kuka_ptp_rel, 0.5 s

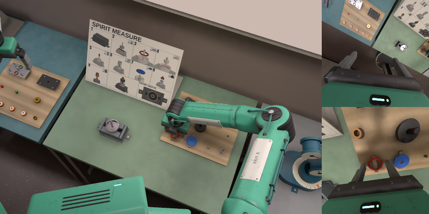R joints 79 27 -117 90 -101 58 -93, 564 -133 32, 0 0 -100, -33 -94 0, 60. L joints 103 61 -89 91 97 -101 31, 605 420 433, 1 -1 -100, 0 -100 1, 110. Torso joints 808. Base. Camera 30 -101 1326, 45 2 -89, 6 -100 0

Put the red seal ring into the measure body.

R: PTP_REL {A1 -0.18, A2 -0.14, A3 -0.02, A4 -0.33, A5 0.05, A6 -0.06, A7 -0.17}
R: GRIP(35.3)
L: PTP_REL {A1 -0.01, A2 -0.03, A3 -0.01, A4 -0.05, A5 0.00, A6 0.00, A7 -0.03}
